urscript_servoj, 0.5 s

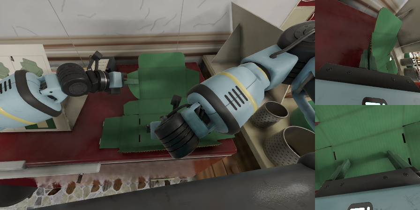R joints 129 20 -112 134 54 -89 124, 413 -73 21, 54 -5 -84, -9 -100 0, 109. L joints 103 40 -76 107 69 -37 45, 586 29 106, 45 -73 -51, -54 -68 50, 2. Torso joints 357. Base. Head -8 52. Camera 205 -11 429, 61 -9 -79, -14 -99 0
servoj([2.2445, 0.3506, -1.9503, 2.3459, 0.9412, -1.5465, 2.1693]) # right
rq_move(1) # right
servoj([1.7926, 0.7049, -1.3352, 1.8690, 1.2014, -0.6390, 0.7927]) # left
rq_move(250) # left
set_torso([0.357])
set_base([0.000, 0.000, 0.0000])
set_head([-0.1418, 0.9086])

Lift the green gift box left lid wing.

servoj([2.2271, 0.3511, -1.9666, 2.3356, 0.9329, -1.5287, 2.1603]) # right
rq_move(0) # right
servoj([1.7716, 0.7269, -1.3176, 1.9258, 1.0964, -0.6193, 0.8391]) # left
rq_move(255) # left
